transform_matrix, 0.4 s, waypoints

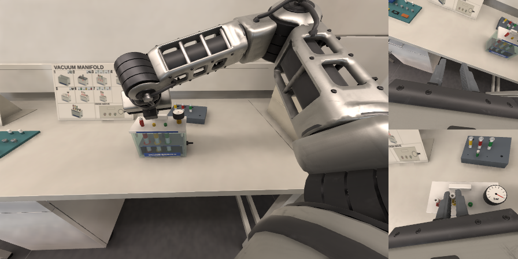R 499 -158 191, 69 -25 -69, -34 -94 0, 11. L 373 255 259, 71 -34 -62, -43 -90 0, 32. Base. Head -35 36. Camera 111 -50 393, 66 -47 -59, -58 -82 0
right matrix: 0.646 -0.336 0.685 0.499 -0.229 -0.942 -0.246 -0.158 0.728 0.002 -0.686 0.191; gripper: 0.011
left matrix: 0.557 -0.426 0.712 0.373 -0.263 -0.905 -0.335 0.255 0.787 0.000 -0.616 0.259; gripper: 0.032
base: 0.000 0.000 0.000
head: -0.617 0.631

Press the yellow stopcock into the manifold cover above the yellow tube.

right matrix: 0.649 -0.335 0.683 0.495 -0.230 -0.942 -0.244 -0.153 0.726 0.001 -0.688 0.176; gripper: 0.000
left matrix: 0.558 -0.426 0.712 0.373 -0.263 -0.904 -0.336 0.255 0.787 0.000 -0.617 0.259
